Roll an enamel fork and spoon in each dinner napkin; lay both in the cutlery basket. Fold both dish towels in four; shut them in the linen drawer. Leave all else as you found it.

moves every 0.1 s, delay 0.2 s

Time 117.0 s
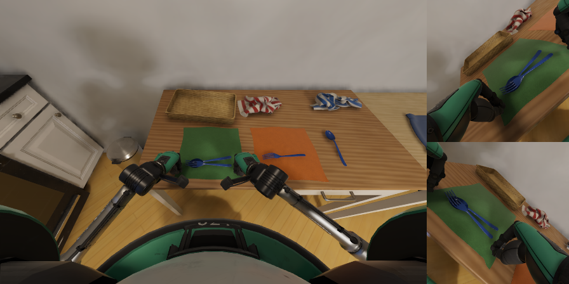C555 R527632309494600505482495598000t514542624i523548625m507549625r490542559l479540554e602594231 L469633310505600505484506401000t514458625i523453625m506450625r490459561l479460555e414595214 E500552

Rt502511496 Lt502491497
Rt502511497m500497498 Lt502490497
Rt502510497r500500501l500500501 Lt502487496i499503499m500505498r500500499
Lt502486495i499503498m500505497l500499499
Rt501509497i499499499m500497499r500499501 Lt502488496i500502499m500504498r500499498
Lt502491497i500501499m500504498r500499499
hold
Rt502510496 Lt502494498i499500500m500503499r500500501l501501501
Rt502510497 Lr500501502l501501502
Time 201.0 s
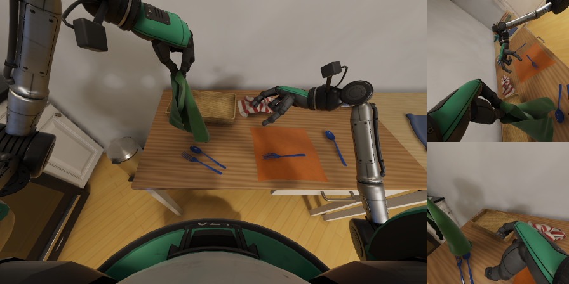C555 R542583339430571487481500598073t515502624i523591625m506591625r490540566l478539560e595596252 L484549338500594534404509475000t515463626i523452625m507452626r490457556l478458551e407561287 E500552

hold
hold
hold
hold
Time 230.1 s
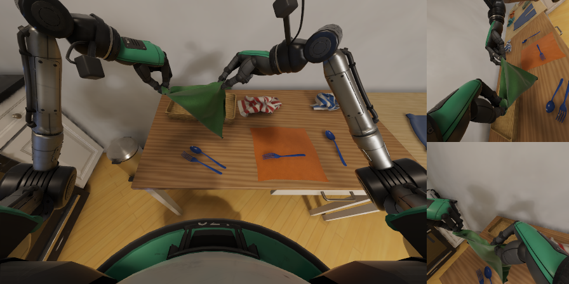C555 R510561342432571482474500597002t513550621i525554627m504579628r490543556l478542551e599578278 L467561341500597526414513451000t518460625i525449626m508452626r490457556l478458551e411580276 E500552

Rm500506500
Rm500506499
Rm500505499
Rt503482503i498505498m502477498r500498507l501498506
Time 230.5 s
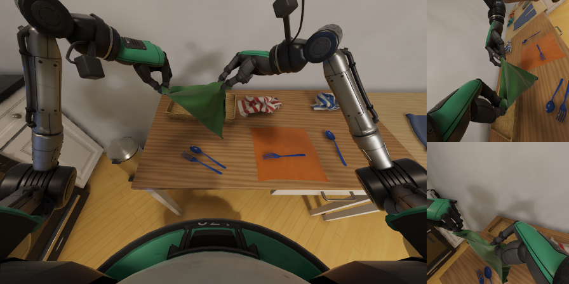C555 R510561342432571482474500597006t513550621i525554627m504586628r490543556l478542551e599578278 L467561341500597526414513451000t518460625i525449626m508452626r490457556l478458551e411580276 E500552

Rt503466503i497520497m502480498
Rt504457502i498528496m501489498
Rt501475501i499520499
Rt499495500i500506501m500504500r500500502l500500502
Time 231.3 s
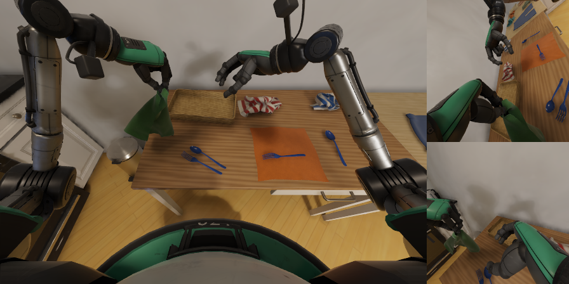C555 R511561342432571482474500597047t515515624i523577625m506575625r490541564l478540558e599577278 L467561341500597526414513451000t518460625i525449626m508452626r490457556l478458551e411580276 E500552

hold
Rr500499501l501499501
hold
hold
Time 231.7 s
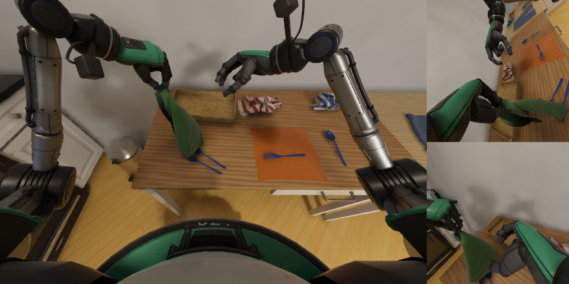C555 R511561342432571482474500596042t515518624i524575625m506575625r490540565l478540559e599577278 L467561341500597526414513451000t518460625i525449626m508452626r490457556l478458551e411580276 E500552

hold
hold
hold
hold
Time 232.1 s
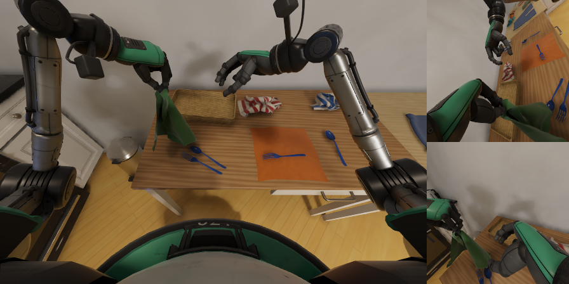C555 R511561342432571482474500596042t515518624i524575625m506575625r490540566l479539560e599577278 L467561341500597526414513451000t518460625i525449626m508452626r490457556l478458551e411580276 E500552

hold
hold
hold
hold
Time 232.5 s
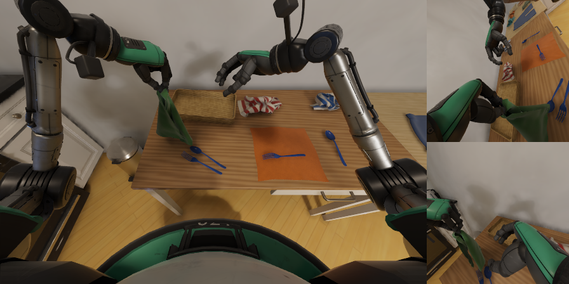C555 R511561342432571482474500596042t515518624i524575625m506575625r490540566l479539560e599577278 L467561341500597526414513451000t517460625i525449626m508452626r490457556l478458551e411580276 E500552

hold
hold
hold
hold
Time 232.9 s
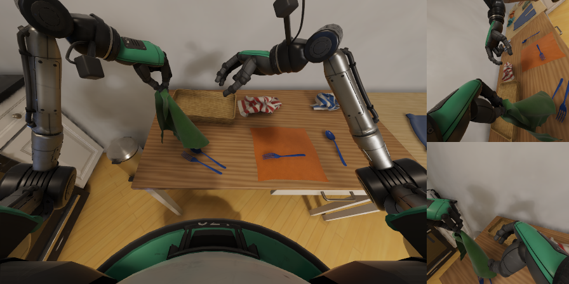C555 R511561342432571482474500596042t515518624i524575625m506575625r490540566l479539560e599577278 L467561341500597526414513451000t517460625i525449626m508452626r490457556l478458551e411580276 E500552

hold
hold
hold
hold
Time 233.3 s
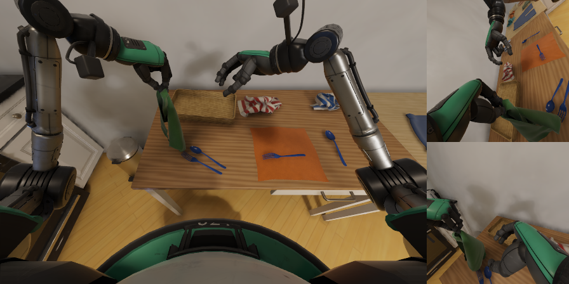C555 R511561342432571482474500596042t515518624i524575625m506575625r490540566l479539560e599577278 L467561341500597526414513451000t517460625i525449626m508452626r490457556l478458551e411580276 E500552

hold
hold
hold
hold
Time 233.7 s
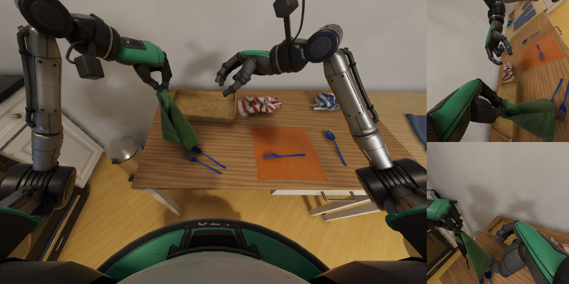C555 R511561342432571482474500596042t515518624i524575625m506575625r490540566l479539560e599577278 L467561341500597526414513451000t517460625i525449626m508452626r490457556l478458551e411580276 E500552

hold
hold
hold
hold
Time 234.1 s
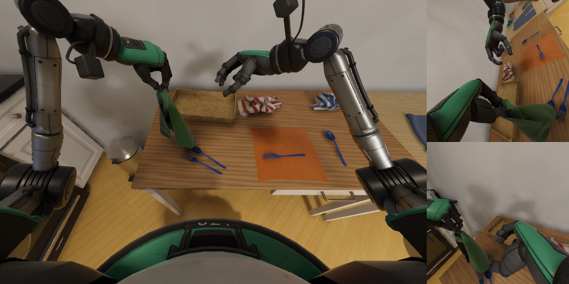C555 R511561342432571482474500596042t515518624i524575625m506575625r490540566l479539560e599577278 L467561341500597526414513451000t517460625i525449626m508452626r490457556l478458551e411580276 E500552

hold
hold
hold
hold
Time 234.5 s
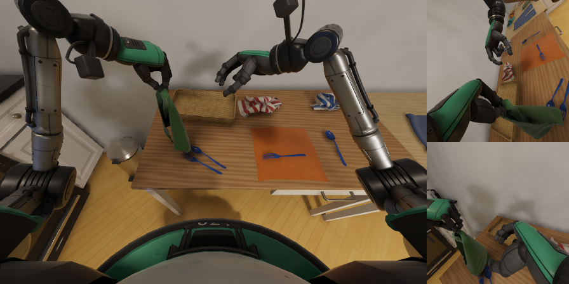C555 R511561342432571482474500596042t515518624i524575625m506575625r490540566l479539560e599577278 L467561341500597526414513451000t517460625i525449626m508452626r490457556l478458551e411580276 E500552

hold
hold
hold
hold
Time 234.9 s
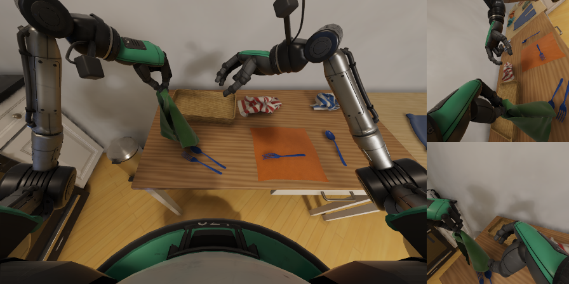C555 R511561342432571482474500596042t515518624i524575625m506575625r490540566l479539560e599577278 L467561341500597526414513451000t517460625i525449626m508452626r490457556l478458551e411580276 E500552

hold
hold
hold
hold
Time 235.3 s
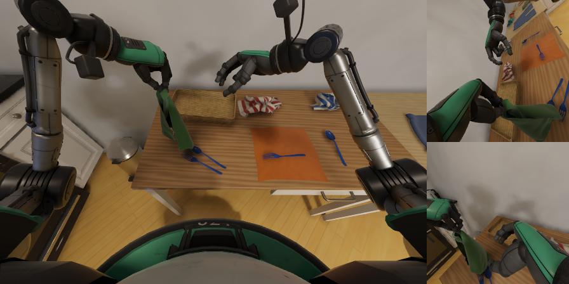C555 R511561342432571482474500596042t515518624i524575625m506575625r490540566l479539560e599577278 L467561341500597526414513451000t517460625i525449626m508452626r490457556l478458551e411580276 E500552

hold
hold
hold
hold
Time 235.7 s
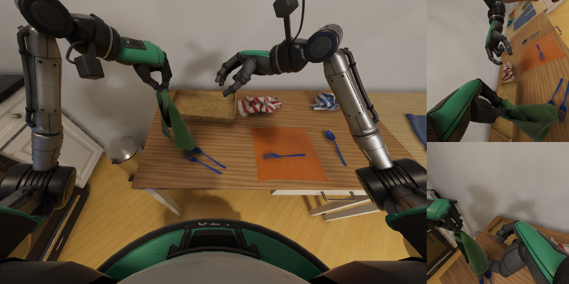C555 R511561342432571482474500596042t515518624i524575625m506575625r490540566l479539560e599577278 L467561341500597526414513451000t517460625i525449626m508452626r490457556l478458551e411580276 E500552

hold
hold
hold
hold
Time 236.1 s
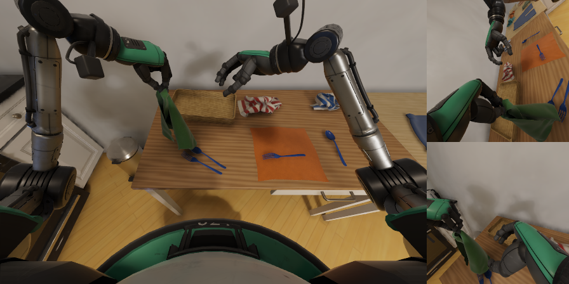C555 R511561342432571482474500596042t515518624i524575625m506575625r490540566l479539560e599577278 L467561341500597526414513451000t517460625i525449626m508452626r490457556l478458551e411580276 E500552

hold
hold
hold
hold
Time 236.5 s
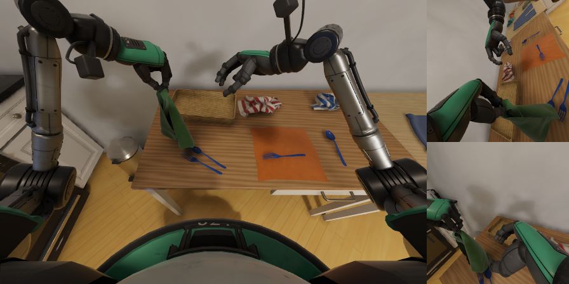C555 R511561342432571482474500596042t515518624i524575625m506575625r490540566l479539560e599577278 L467561341500597526414513451000t517460625i525449626m508452626r490457556l478458551e411580276 E500552

hold
hold
hold
hold
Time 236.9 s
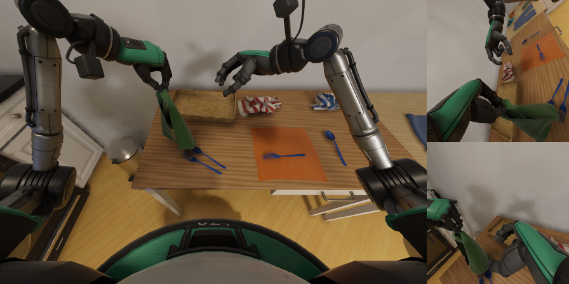C555 R511561342432571482474500596042t515518624i524575625m506575625r490540566l479539560e599577278 L467561341500597526414513451000t517460625i525449626m508452626r490457556l478458551e411580276 E500552

hold
hold
hold
hold
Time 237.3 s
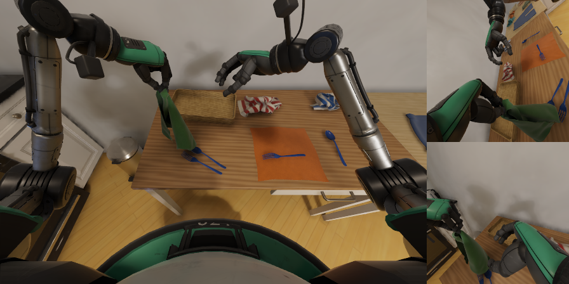C555 R511561342432571482474500596042t515518624i524575625m506575625r490540566l479539560e599577278 L467561341500597526414513451000t517460625i525449626m508452626r490457556l478458551e411580276 E500552

hold
hold
hold
hold
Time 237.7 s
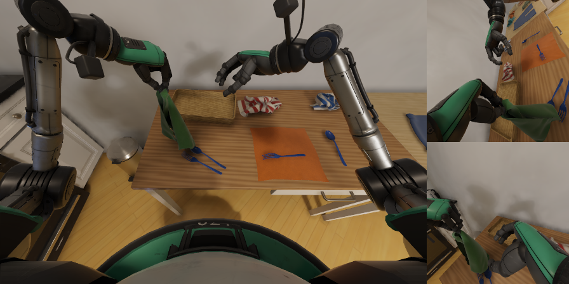C555 R511561342432571482474500596042t515518624i524575625m506575625r490540566l479539560e599577278 L467561341500597526414513451000t517460625i525449626m508452626r490457556l478458551e411580276 E500552

hold
hold
hold
hold
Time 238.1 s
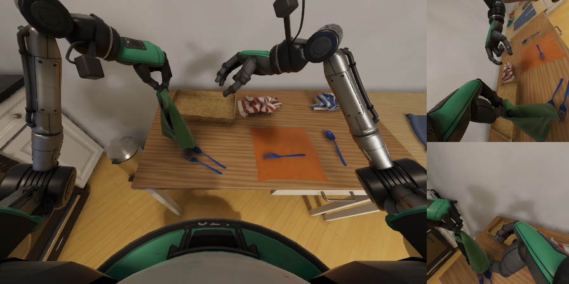C555 R511561342432571482474500596042t515518624i524575625m506575625r490540566l479539560e599577278 L467561341500597526414513451000t517460625i525449626m508452626r490457556l478458551e411580276 E500552

hold
hold
hold
hold
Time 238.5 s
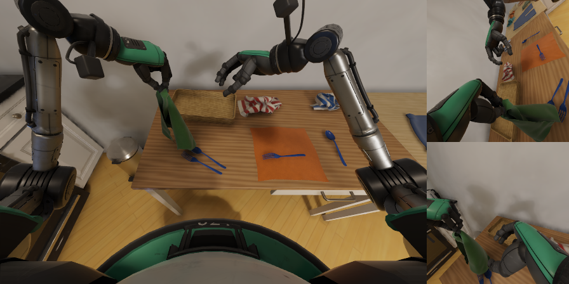C555 R511561342432571482474500596042t515518624i524575625m506575625r490540566l479539560e599577278 L467561341500597526414513451000t517460625i525449626m508452626r490457556l478458551e411580276 E500552

hold
hold
hold
hold
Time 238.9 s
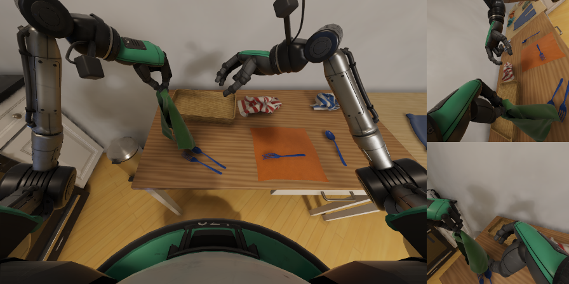C555 R511561342432571482474500596042t515518624i524575625m506575625r490540566l479539560e599577278 L467561341500597526414513451000t517460625i525449626m508452626r490457556l478458551e411580276 E500552

hold
hold
Re503496500
Re513486501
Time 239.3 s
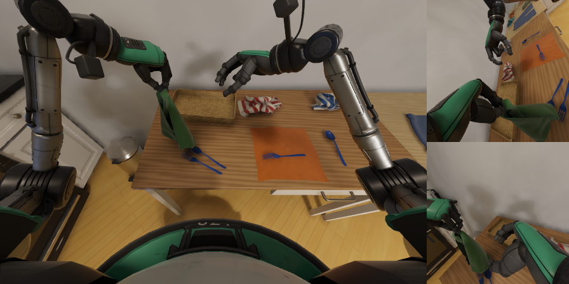C555 R511561342432571482474500596042t515518624i524575625m506575625r490540566l479539560e599577278 L467561341500597526414513451000t517460625i525449626m508452626r490457556l478458551e411580276 E500552

Re522476501
Re525470500
Re523468500
Re520467499
